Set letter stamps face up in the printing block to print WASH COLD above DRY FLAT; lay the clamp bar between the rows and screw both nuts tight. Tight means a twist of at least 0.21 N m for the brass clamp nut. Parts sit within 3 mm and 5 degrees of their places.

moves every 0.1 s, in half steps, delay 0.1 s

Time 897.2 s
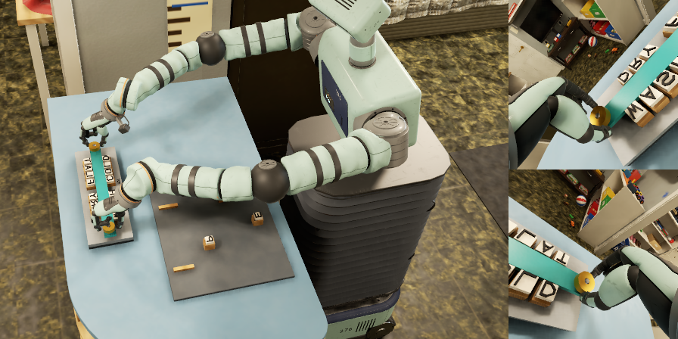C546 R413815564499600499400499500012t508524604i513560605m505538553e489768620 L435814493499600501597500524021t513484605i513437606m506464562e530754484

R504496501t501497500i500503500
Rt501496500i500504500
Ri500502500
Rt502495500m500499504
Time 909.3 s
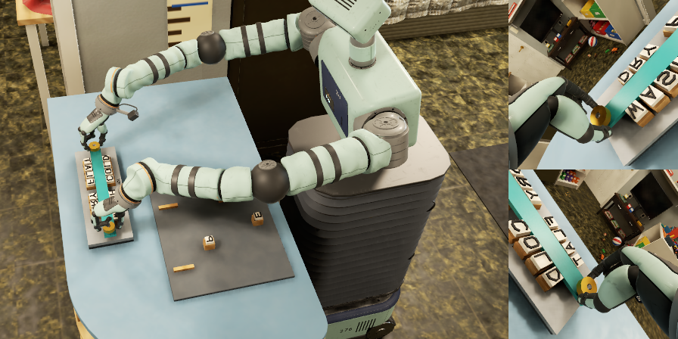C546 R413814562500600499414500449013t510521604i514556605m505537554e489770624 L435814493499600501597500524021t513484605i513437606m506464562e530754484

R503496503500510500500
R503496503500510500500
R503496503500510500500
R503496503501510502500
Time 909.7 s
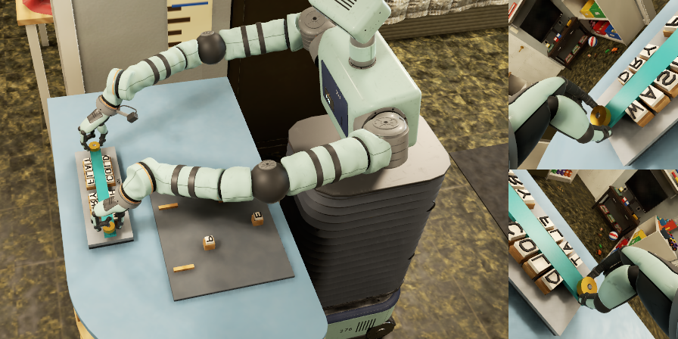C546 R413814562500600499410500456013t509521604i514556605m505538553e489770624 L435814493499600501597500524021t513484605i513437606m506464562e530754484

R503496503501508502500
R504496505500506500500
R504496505502506499500t512537482
hold
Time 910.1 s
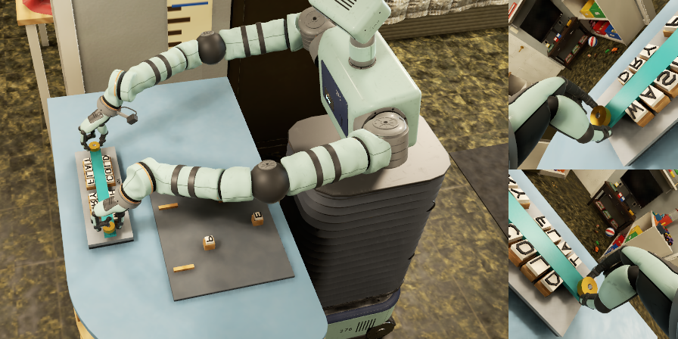C546 R413814562500600499408499460013t508521604i515556605m505538553e489770624 L435815493499600501597500524021t513484605i513437606m506464562e530754484

R504496505500504500500
hold
R504496505500504500500
R503496503500506500500t513537482
